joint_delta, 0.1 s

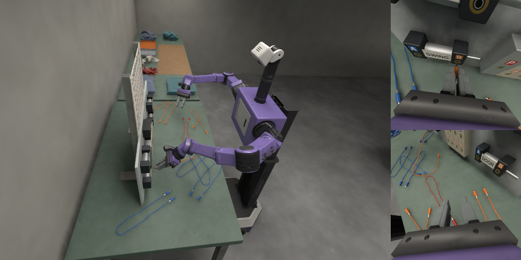R joints 151 99 29 112 100 72 -75, 476 -325 143, 34 66 -67, 89 -46 0, 28. L joints 117 45 47 110 -121 -55 -74, 623 206 99, 74 1 -67, 1 -100 0, 10. Torso joints 743. Base. Camera 590 925 954, -15 -76 -64, -99 13 8

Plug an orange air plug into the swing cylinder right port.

L496489502476506514486490
